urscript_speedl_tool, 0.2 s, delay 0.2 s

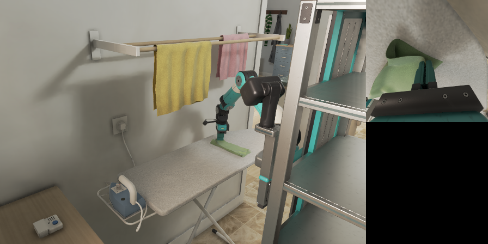R 245 725 1543, 0 100 0, -1 0 100, 2. Camera 1627, 1 37 93, 100 -2 0

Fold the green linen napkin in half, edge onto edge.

speedl(in_tool([0.000, 0.000, 0.000, 0.00, 0.00, 0.00]), a=5)
rq_move(141)
